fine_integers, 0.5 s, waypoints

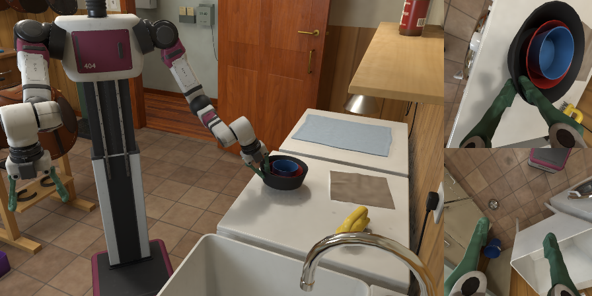R 563 -212 1090, 0 0 -100, 0 100 0, 100. L 388 490 930, 3 45 -89, 7 89 45, 4. Camera 1388 -48 1594, -84 31 -45, 35 94 1
56315,-21176,109015,0,-31400,22,10000,38767,49049,93046,1183,30406,7175,442

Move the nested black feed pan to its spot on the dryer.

56218,-21183,109068,6,-31414,4,10000,44533,42041,92904,5208,29353,7061,29
